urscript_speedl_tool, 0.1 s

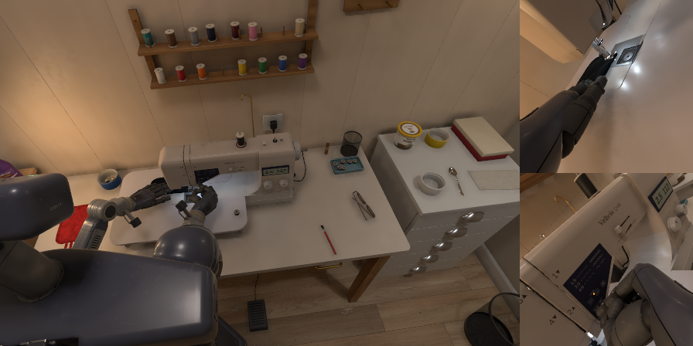R -254 836 641, -46 24 85, 88 0 48, 0, tips 21 44 80, 18 47 124, 6 43 74, -10 40 66, -22 38 60. L -449 953 618, 4 99 17, -55 16 -82, 30, tips 56 -104 74, 26 -144 97, 4 -154 102, -18 -145 98, -40 -123 85. Base. Camera 1749, -3 77 64, 100 4 0

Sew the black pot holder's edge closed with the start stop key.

speedl(in_tool([0.001, 0.005, 0.013, 0.00, 0.00, 0.00]), a=5) # right
rq_move(255) # right
set_thumb([0.000, 0.000, 0.000]) # right
set_index([0.000, 0.000, 0.000]) # right
set_middle([0.000, 0.000, 0.000]) # right
set_ring([0.000, 0.000, 0.000]) # right
set_little([0.000, 0.000, 0.000]) # right
speedl(in_tool([0.000, 0.000, 0.000, 0.00, 0.00, 0.00]), a=5) # left
rq_move(184) # left
set_thumb([0.000, 0.000, 0.000]) # left
set_index([0.000, 0.000, 0.000]) # left
set_middle([0.000, 0.000, 0.000]) # left
set_ring([0.000, 0.000, 0.000]) # left
set_little([0.000, 0.000, 0.000]) # left
set_base([0.000, 0.000, 0.00])
